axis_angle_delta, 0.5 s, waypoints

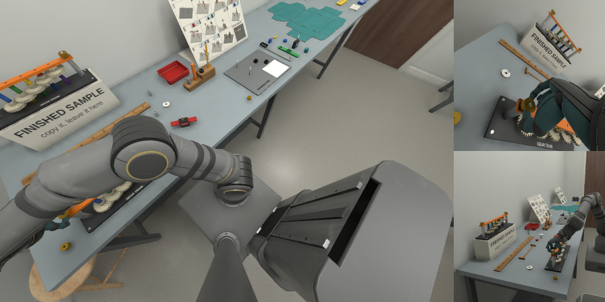R 327 402 88, 1 0 -100, 93 -36 1, 9, tips 12 24 90, 16 54 91, 5 38 53. Base. Camera -18 115 551, 31 -32 -90, -72 -69 0

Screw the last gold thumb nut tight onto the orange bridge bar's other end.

position: 0.1 0.0 0.0; rotation: 0.07 0.21 -0.98 0.9; gripper: 0.0; thumb: -0.1 0.0 0.0; index: 0.0 0.0 0.0; middle: 0.0 0.0 0.0
base: 0.0 0.0 0.0
